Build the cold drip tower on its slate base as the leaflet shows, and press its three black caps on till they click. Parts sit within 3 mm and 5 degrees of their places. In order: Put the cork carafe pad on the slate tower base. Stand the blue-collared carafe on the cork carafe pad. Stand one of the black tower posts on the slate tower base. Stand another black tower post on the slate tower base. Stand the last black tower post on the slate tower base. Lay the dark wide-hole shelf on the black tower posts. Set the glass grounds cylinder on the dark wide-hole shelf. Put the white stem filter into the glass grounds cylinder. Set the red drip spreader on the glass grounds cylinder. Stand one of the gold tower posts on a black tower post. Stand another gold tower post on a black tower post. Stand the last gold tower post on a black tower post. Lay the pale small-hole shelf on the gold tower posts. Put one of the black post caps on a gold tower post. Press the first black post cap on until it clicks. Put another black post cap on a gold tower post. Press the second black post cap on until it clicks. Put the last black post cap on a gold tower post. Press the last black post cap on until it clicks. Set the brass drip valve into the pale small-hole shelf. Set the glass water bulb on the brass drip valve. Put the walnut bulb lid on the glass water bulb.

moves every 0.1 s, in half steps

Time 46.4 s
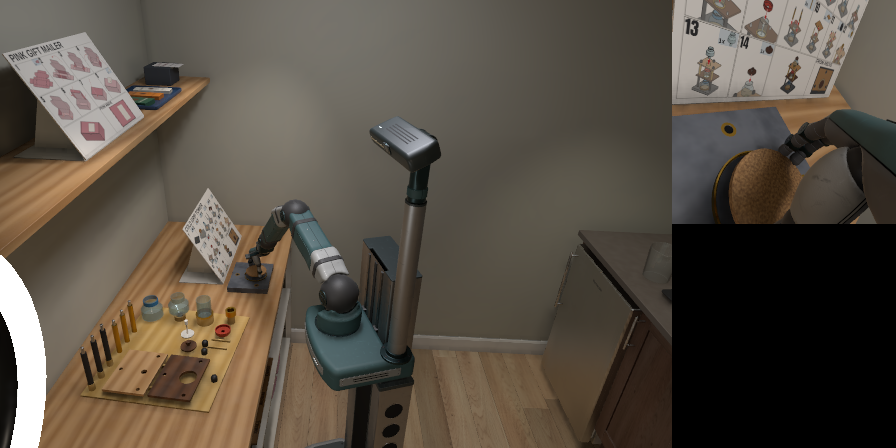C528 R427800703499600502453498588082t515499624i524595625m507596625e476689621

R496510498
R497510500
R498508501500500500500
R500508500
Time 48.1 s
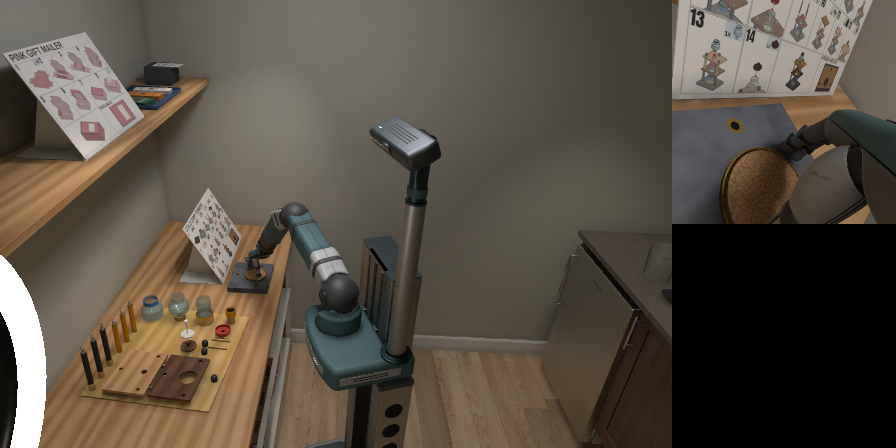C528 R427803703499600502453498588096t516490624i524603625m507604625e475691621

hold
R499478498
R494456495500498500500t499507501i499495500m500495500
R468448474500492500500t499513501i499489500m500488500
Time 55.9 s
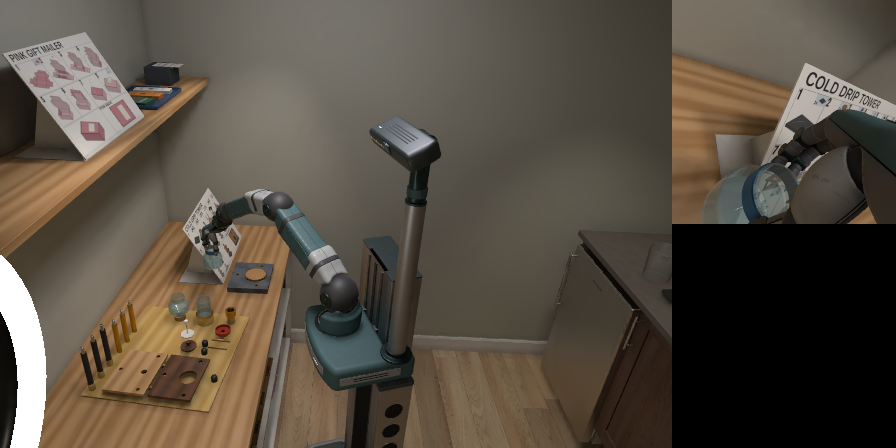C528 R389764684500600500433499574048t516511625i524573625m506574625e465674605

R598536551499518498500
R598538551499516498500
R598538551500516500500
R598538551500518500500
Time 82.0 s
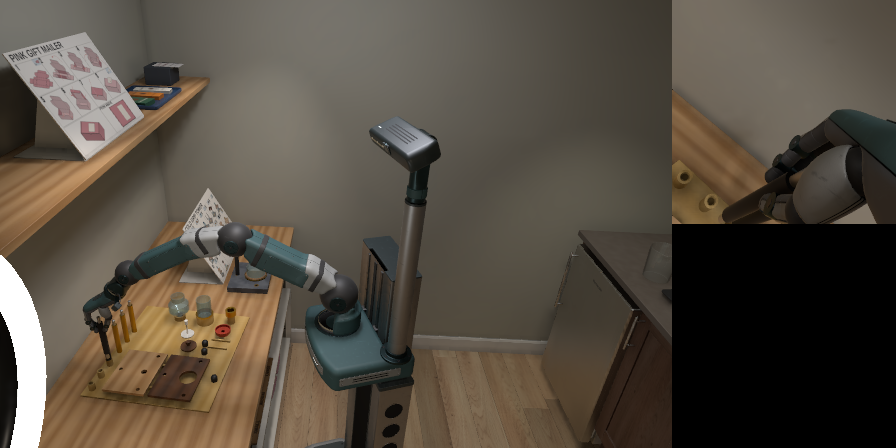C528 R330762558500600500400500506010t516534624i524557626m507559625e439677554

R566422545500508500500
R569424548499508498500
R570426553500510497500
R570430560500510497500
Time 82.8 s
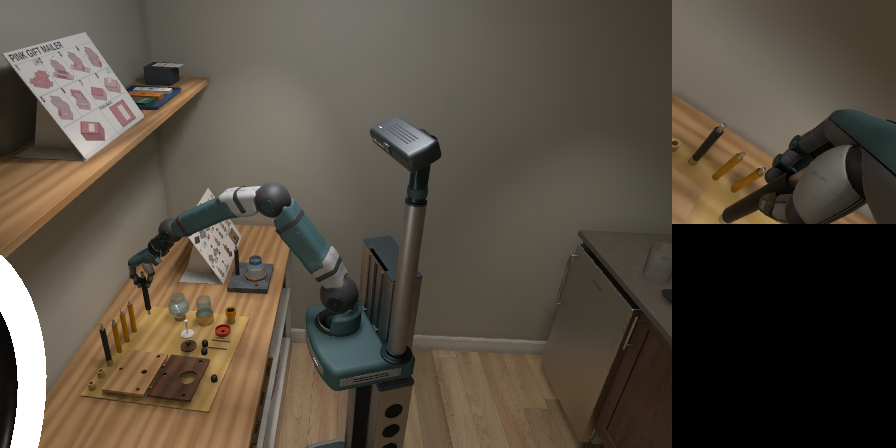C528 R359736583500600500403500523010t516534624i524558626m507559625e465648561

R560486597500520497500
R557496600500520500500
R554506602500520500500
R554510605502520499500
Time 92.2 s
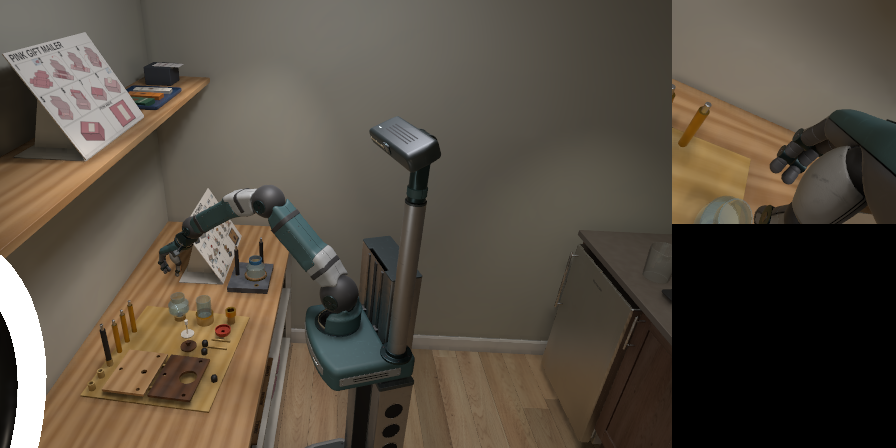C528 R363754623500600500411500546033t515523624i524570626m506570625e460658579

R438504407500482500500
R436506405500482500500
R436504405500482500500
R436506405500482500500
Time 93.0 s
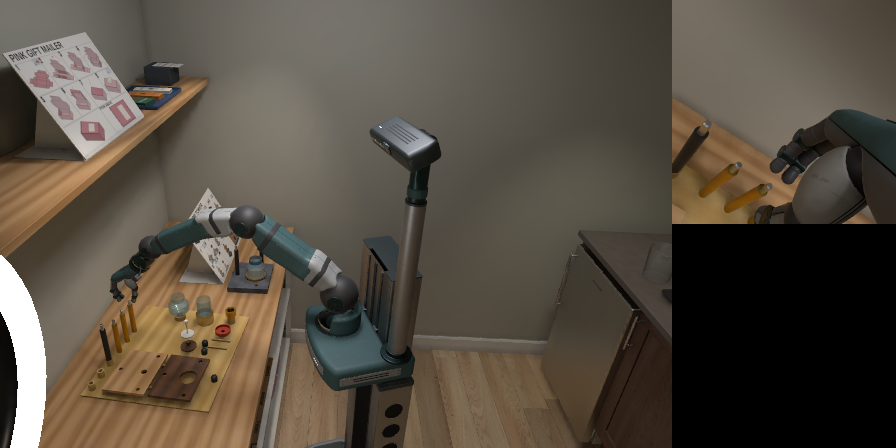C528 R336757585501600500402501521033t515523624i524570626m506570625e446669566

R439508408501484502500
R444508412500486500500
R450510423500488500500
R467518450500492503500
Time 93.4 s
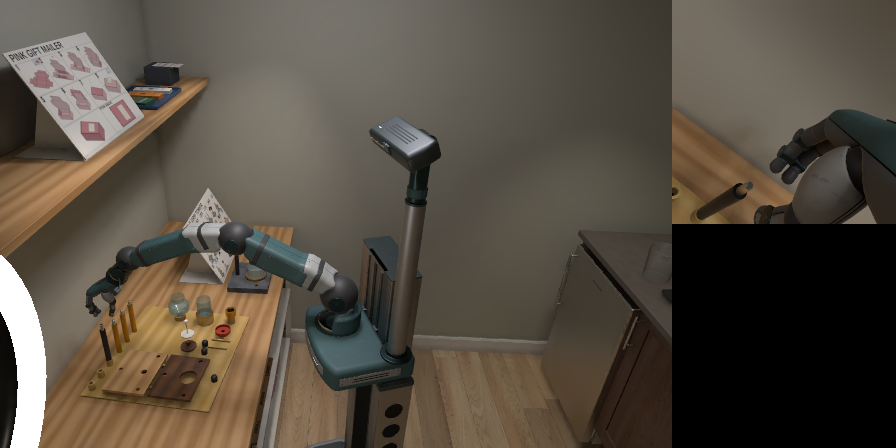C528 R326759569501600500401501512033t515523624i524570626m506570625e438679559

R485526474
R494518489
R498506497500500500500
R499500498
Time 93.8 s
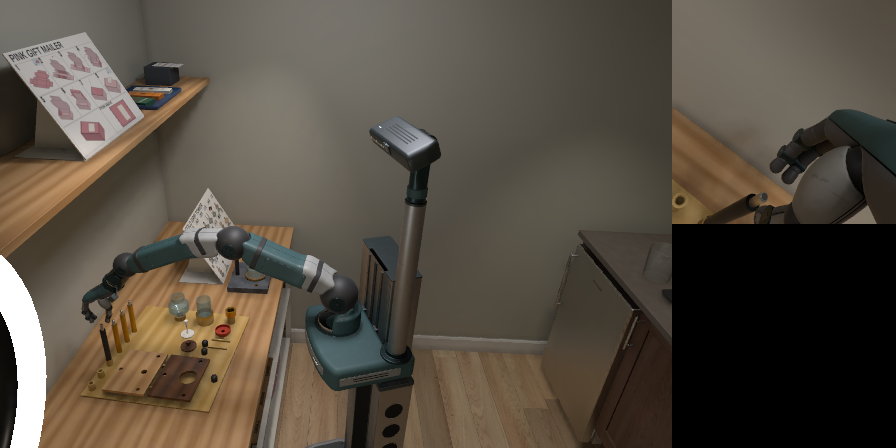C528 R324762566500600500401500510033t515523624i524570626m506570625e437682558

hold
R502502499
R501518502
R501534502
R501546502
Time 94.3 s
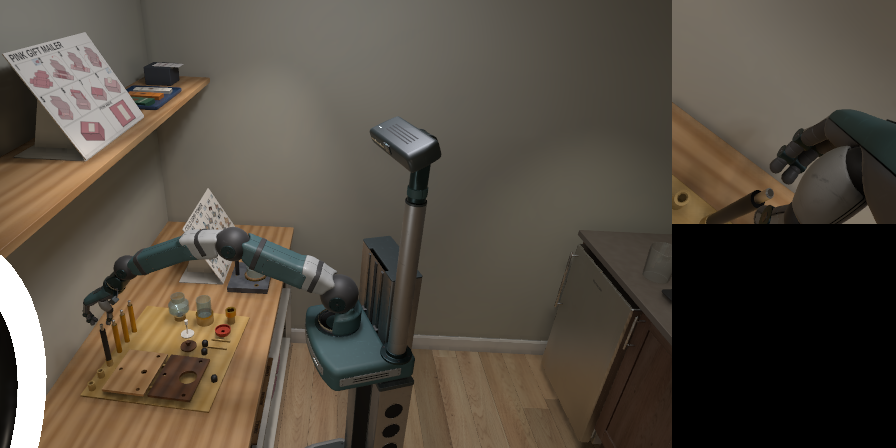C528 R324766566500600500401500511033t515523624i524570626m506570625e436684558

R501548502
R500544500
R500542500
R500536500
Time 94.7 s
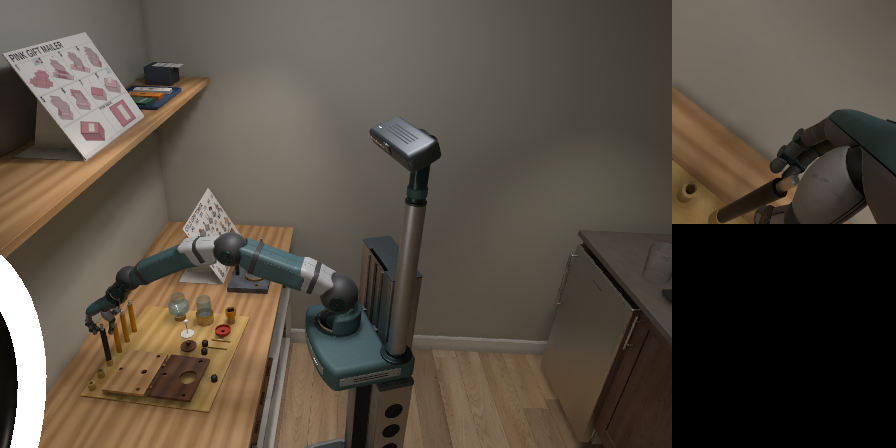C528 R324776566500600500401500511033t515523624i524570626m506570625e434689558

R500530500
R500518500
hold
hold
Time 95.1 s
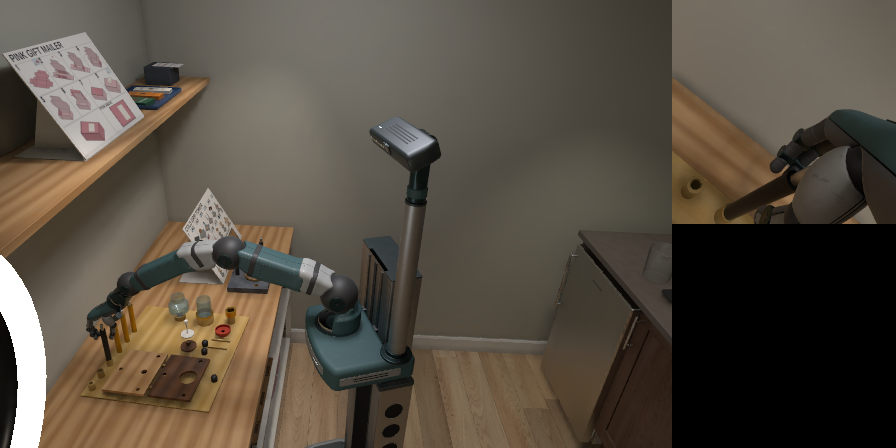C528 R324780566500600500401500511033t515523624i524570626m506570625e433691558

Rt500505500i500494500m500495500
hold
Ri500494500m500495500
Rt500504500i500494500m500494500
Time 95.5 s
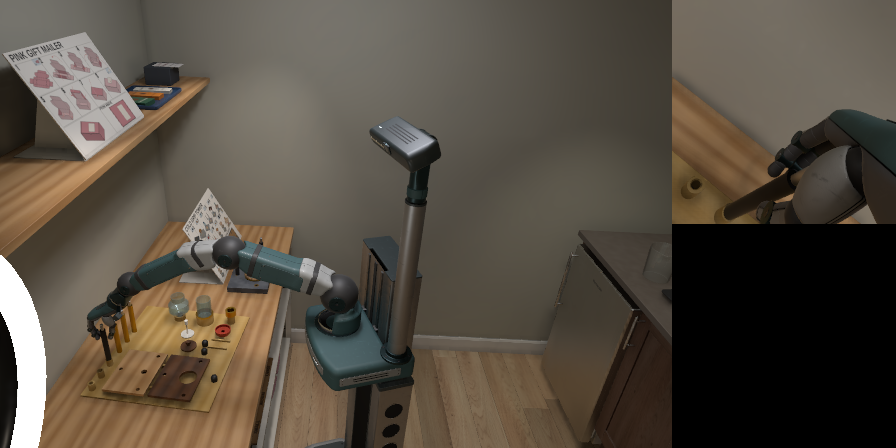C528 R324780566500600500401500511023t515528624i524565626m506566625e433691558

Rt500504500i500494500m500495500
Rt500504500i500494500m500494500
Rt500504500i500494500m500494500
Rt500502500i500494499m500494499
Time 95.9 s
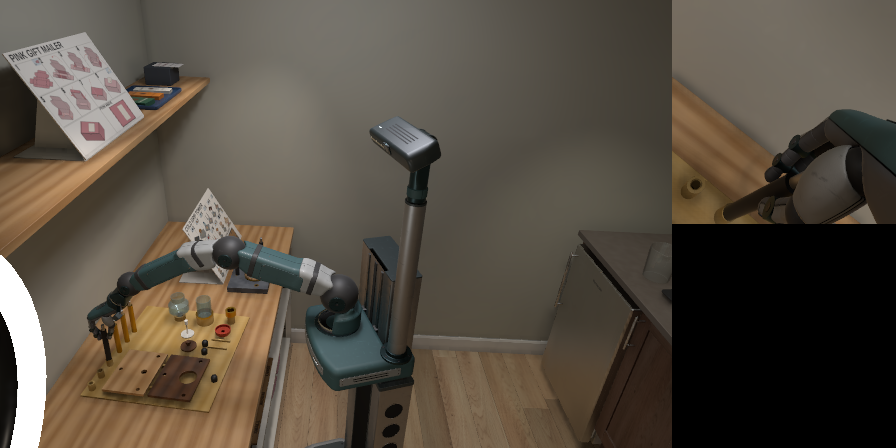C528 R324780566500600500401500511013t515531625i524558626m506559626e433691558

Rt500504499i499497499m500498499
Rt501512496i499496498m500496497
Rt502519494i498494497m499494496
Rt502519494i498492497m499492496
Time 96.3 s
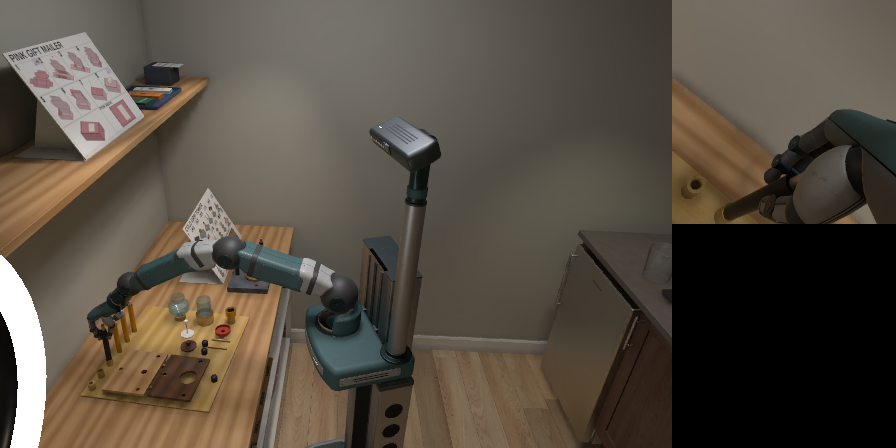C528 R324780566500600500401500511010t515533624i524557625m506558625e433691558

Ri498491497m499491496
Rt501511497i499493498m500493498
hold
Rm500493497
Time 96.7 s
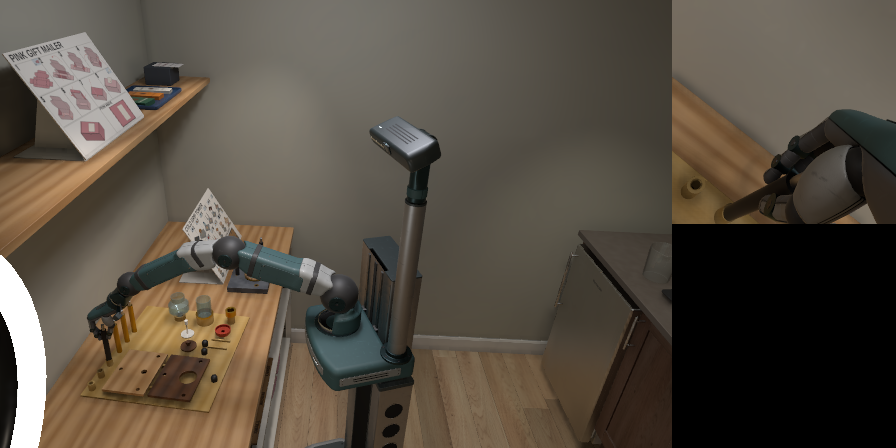C528 R324780566500600500401500511010t515533624i524556625m506558626e433691558

Rt501512496i498494498
hold
hold
R500476500
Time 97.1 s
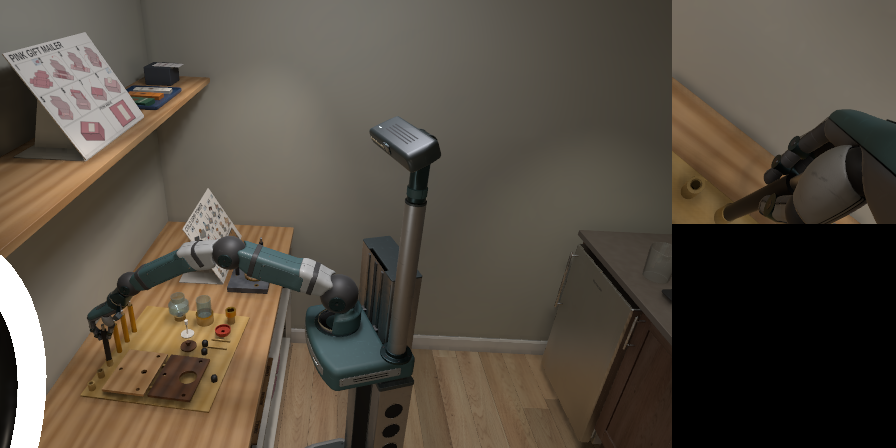C528 R324780566500600500401500511010t515532624i524556626m506558625e433691558

R502454503
R519442518500502500500t501514496
R536444538500506500500
R553448560500510500500t502515495i498493497m500492496
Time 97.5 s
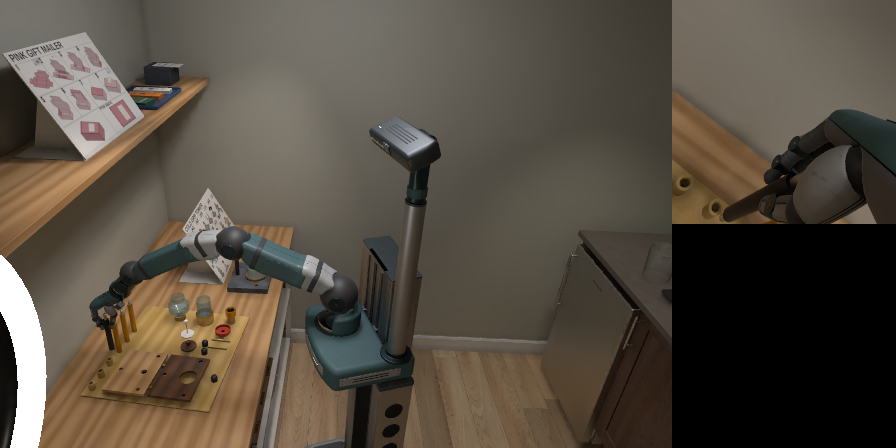C528 R328769570499600500401499513010t515533624i524556626m506558625e437681560

R566456575499514498500t502517494i498492497
R573460580499514498500t502518494m499491496
R572462583502514499500
R574464585502516499500
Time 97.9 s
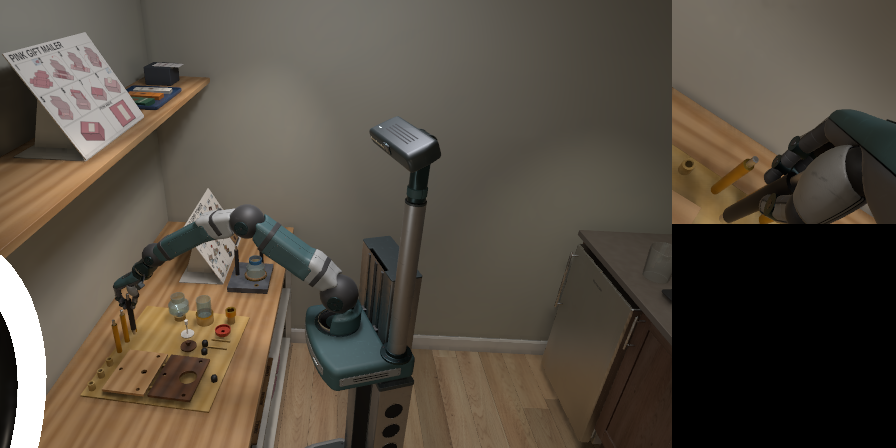C528 R340762584499600500402499521009t515533624i524556625m506558625e447666565

R575466586499516498500
R576470585499518498500
R575472586499518498500
R576476588502518499500
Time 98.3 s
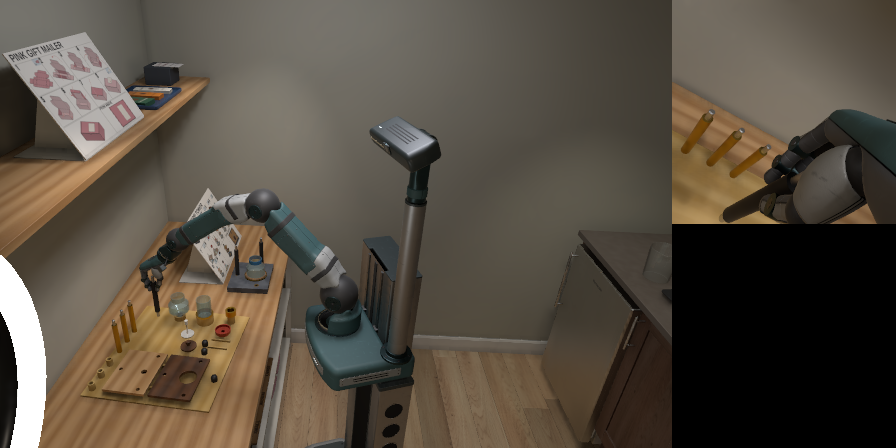C528 R358754603500600500406500535009t515533624i524556626m506558625e458656571

R576478588502518499500
R576482588500520500500
R577484590499520498500
R579486588500520497500
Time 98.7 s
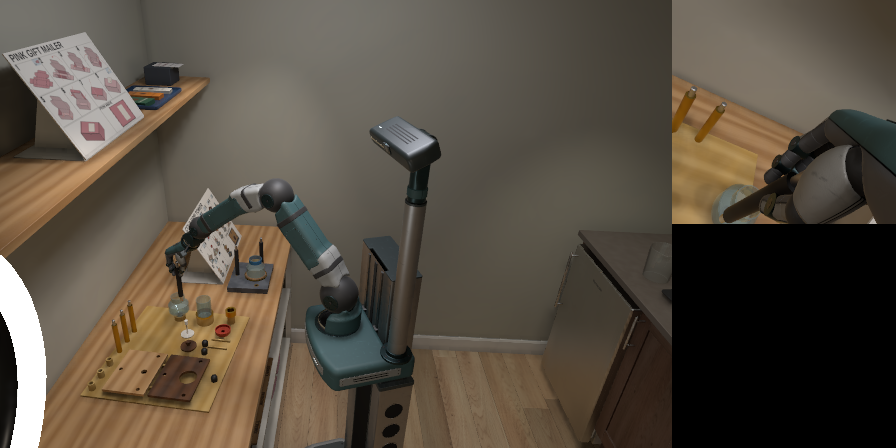C528 R374750621500600500412500548009t515533624i524556626m506558625e467651575

R580488590502520499500
R579492588500520500500
R577496590500522500500
R578506591500522500500
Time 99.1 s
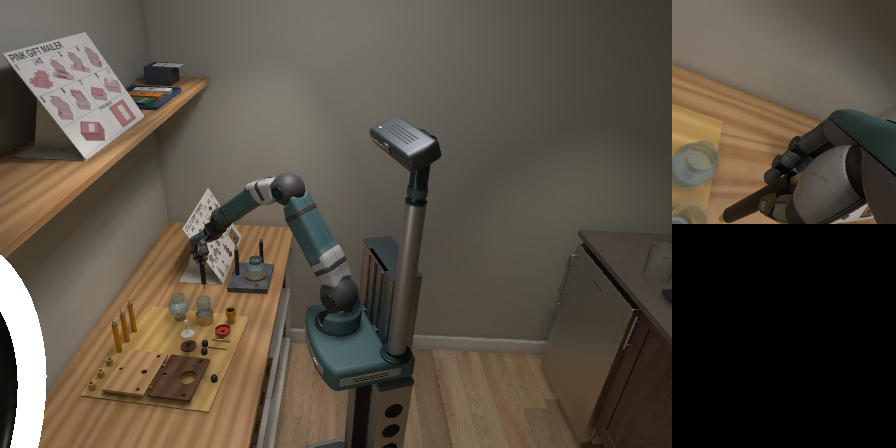C528 R391749639500600500421500561009t515533624i524556626m506558625e475648580

R580512590502520499500
R579522588502520499500t501517495i498491497
R578530587500522500500
R576536585500522500500
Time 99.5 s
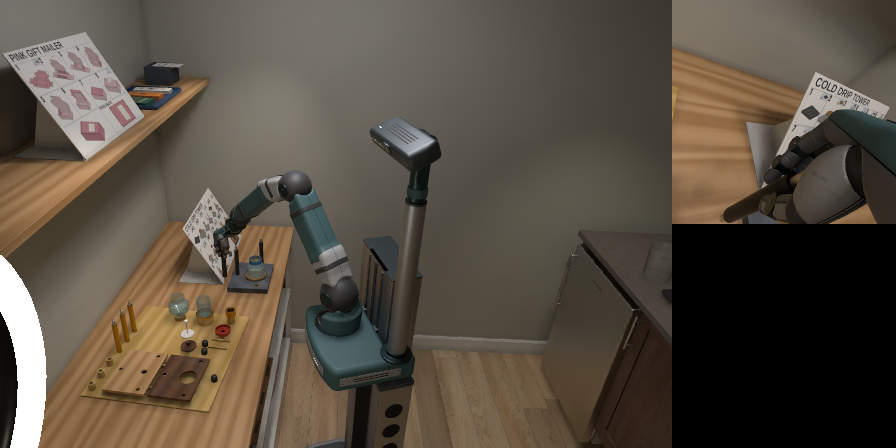C528 R406753657500600500431500573009t515533624i524556626m506558625e479649587

R575542584500520500500
R573546580502518499500
R572548579502518499500
R569546576500518500500
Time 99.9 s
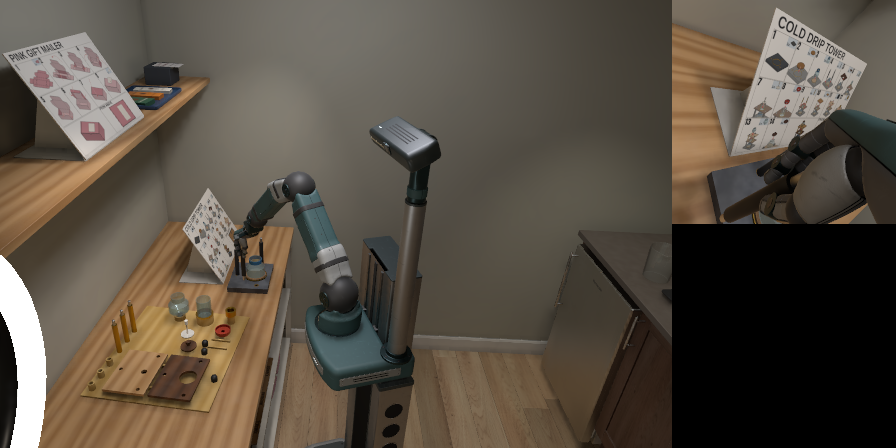C528 R421762674500600500442500582009t515533624i524556626m506558626e481654597

R562544566500516500500
R542542543502510499500
R522538523
R509520508
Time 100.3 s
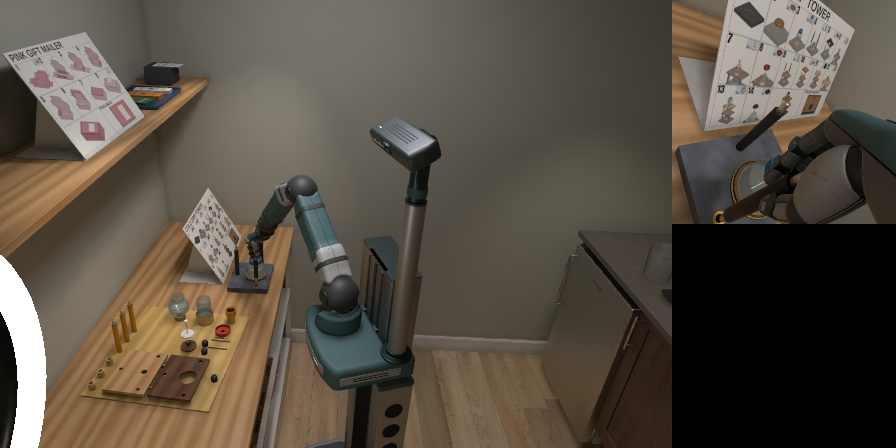C528 R430771683500600500449500586009t515533624i524556626m506558626e482660604

R504506502
hold
hold
R498506504498504501500
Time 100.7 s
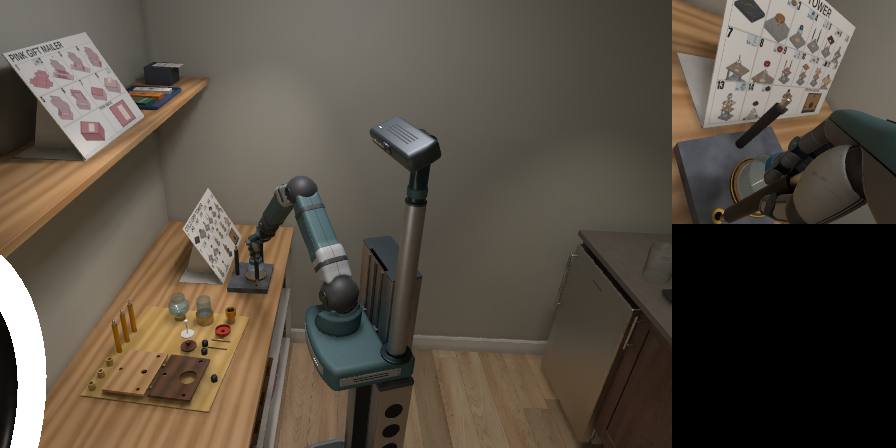C528 R431773684500600500449500586009t515533624i524556626m506558626e482660605

R495512506498506504500
R495510504
hold
hold
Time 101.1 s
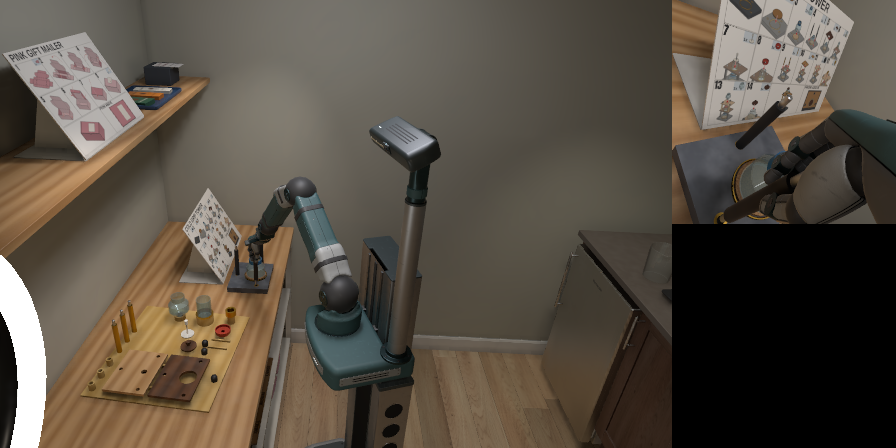C528 R430774685499600499451500587009t515533624i524556626m506558626e481662606

hold
R500500500
R502504499499500498500
R502508499499498498500
R500512500
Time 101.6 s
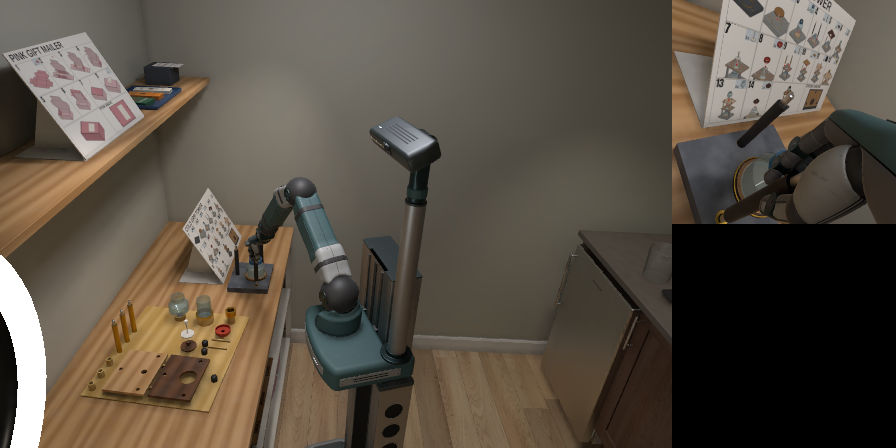C528 R430775684499600499451501587009t515533624i524556626m506558626e481662606

R500512500
R500512500
R502510499
R500510500
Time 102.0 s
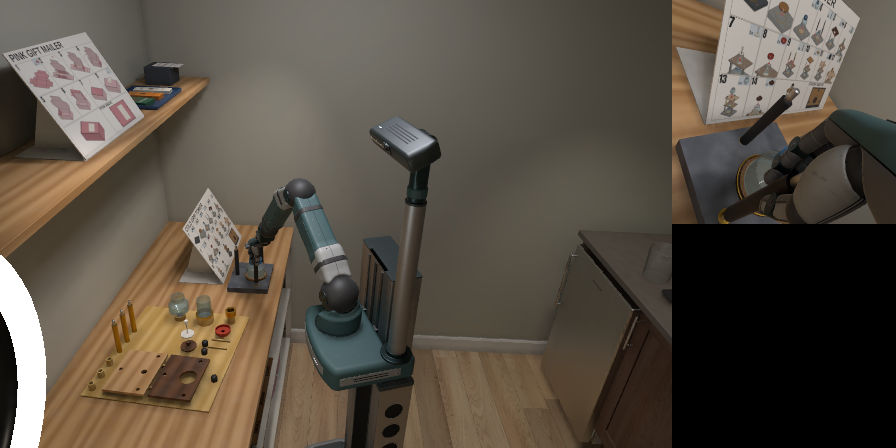C528 R430778684500600499450501587009t515533624i524556626m506558626e480664607

R500510500
R500512500t500517494
R500512500
R500510500
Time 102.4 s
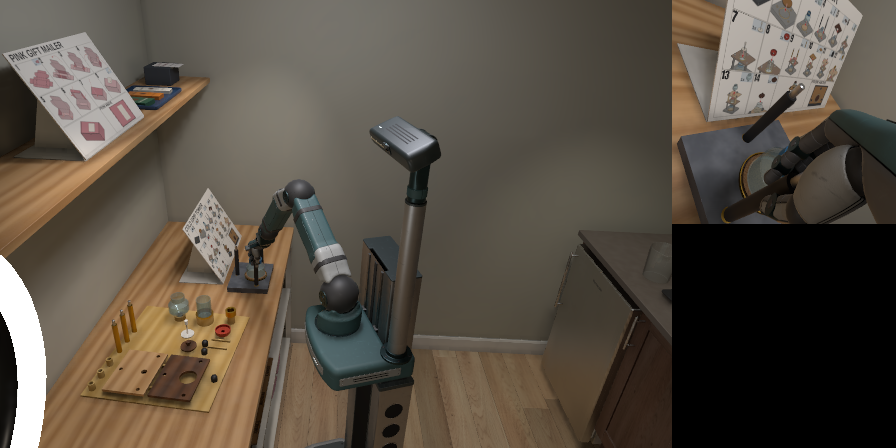C528 R430780684500600499450501587009t514533624i524556626m506559626e480665608

R500510500
R502508499
hold
hold
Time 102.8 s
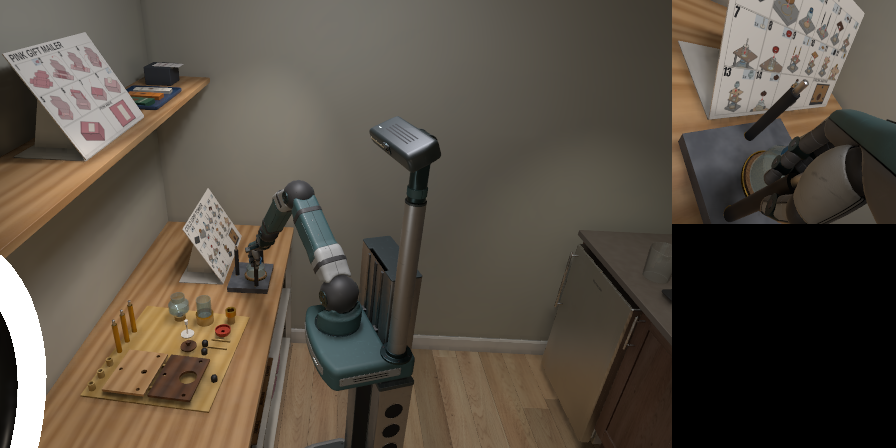C528 R430782684499600499450501587009t514533624i524556626m506559626e479666609

R500502500t501510497i499495498m500495498
Rt500501500i500499500m500499500
R500500500t500498500i500502500m500502500
Rt500496500i500504500m500504500
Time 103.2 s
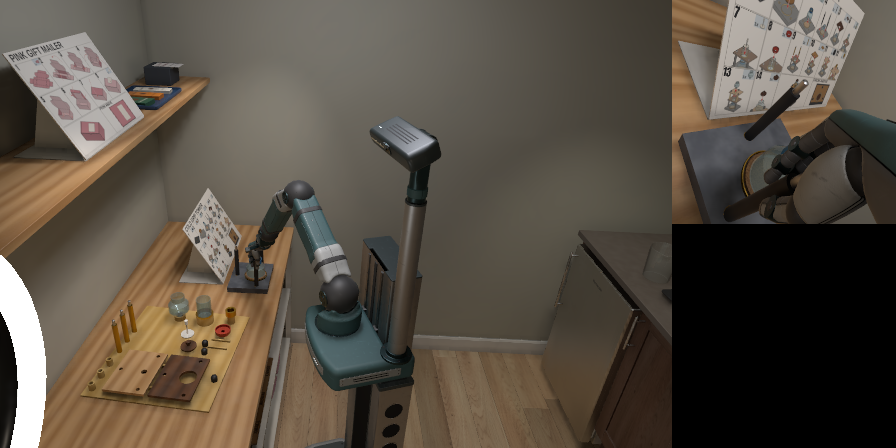C528 R430782684499600499450501587013t514531625i524557626m506560626e479666609

Rt500492500i500512500m500509500
Rt501491499i500514499m500510499
Rt501496500i500509500m500506500
Rt501499500i500503500m501502500
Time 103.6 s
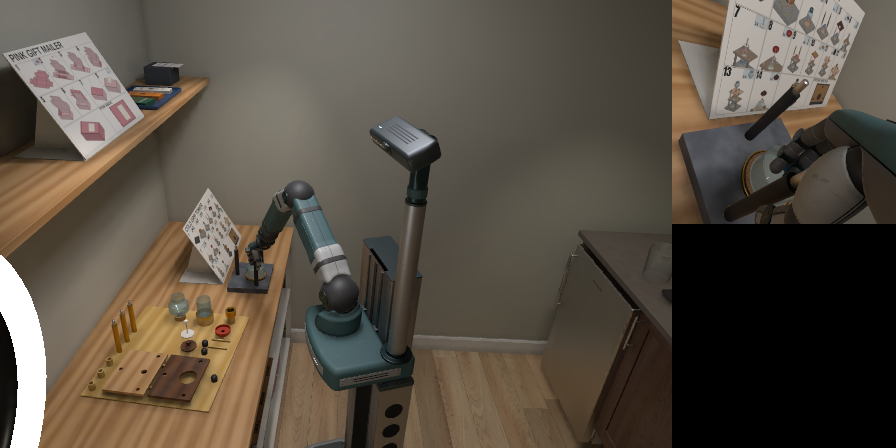C528 R430782684500600499450501587032t514524624i524570626m506570626e479666609

hold
Ri500499500
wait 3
R500478500
R500456500
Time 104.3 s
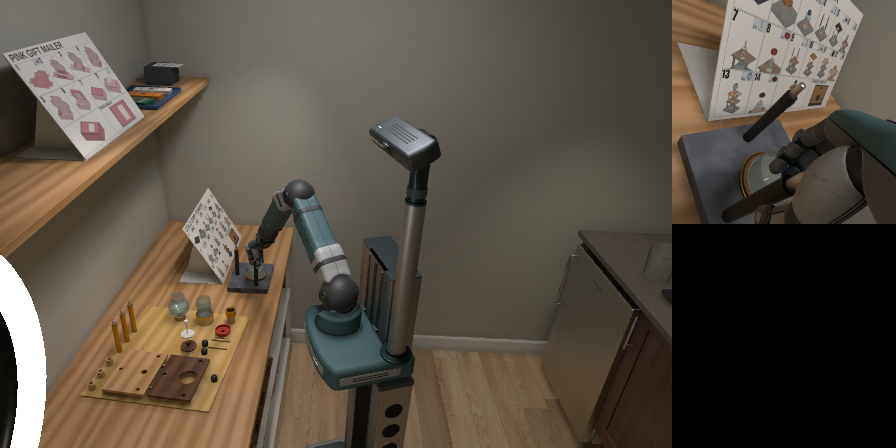C528 R430779685499600499450501587031t515524624i524569625m507570626e480665608

R500440500
R500438497
R494444482500498500500
R486458461500494500500t501494500i500506500m500506500
